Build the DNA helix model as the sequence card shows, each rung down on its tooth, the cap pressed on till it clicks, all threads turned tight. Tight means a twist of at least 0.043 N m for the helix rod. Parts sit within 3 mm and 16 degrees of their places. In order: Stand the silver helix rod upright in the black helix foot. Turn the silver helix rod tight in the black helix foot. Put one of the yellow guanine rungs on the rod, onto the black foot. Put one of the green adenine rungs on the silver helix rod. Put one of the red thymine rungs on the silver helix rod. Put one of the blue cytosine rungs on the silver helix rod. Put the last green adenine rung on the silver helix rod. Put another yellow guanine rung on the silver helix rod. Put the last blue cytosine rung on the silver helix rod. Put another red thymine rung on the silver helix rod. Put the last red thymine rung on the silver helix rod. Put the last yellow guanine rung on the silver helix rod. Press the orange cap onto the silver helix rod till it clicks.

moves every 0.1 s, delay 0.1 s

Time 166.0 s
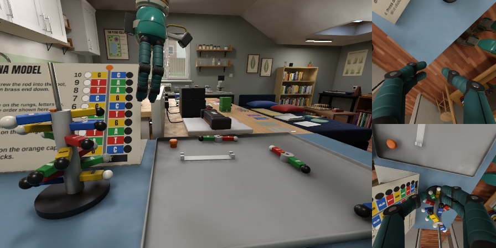C515 R477505334486599492533497405029t500476645i512523647m488523647e558440317 L383480275500600500576500435030t500524645i512477647m488477647e371444205 E476515

R566510506500538499500
R565512505500539499500
R566514504500539499500
R565515504500539499500
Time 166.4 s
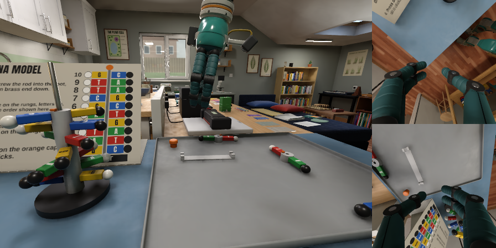C515 R506509338485599502477498403030t500476645i512523647m488523647e584437310 L383479275500600500576500435030t500524645i512477647m488477647e371444205 E476515

R565516504500539499500
R564518504500540499500e540507472
R563521504500539499500e535508472
R561525504500537499500e531511474
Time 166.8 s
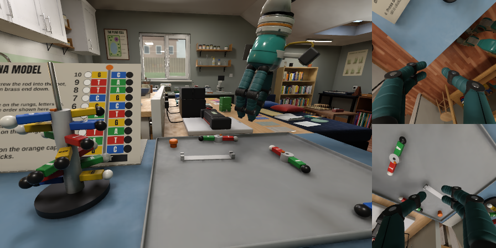C515 R534516340489599510426499432030t500476645i512523647m488523647e605441299 L383479275500600500576500435030t500524645i512477647m488477647e371444205 E476515

R558529504500535499500e524511478
R547531503500529499500
R534531502500521499500
R519526501500511499500
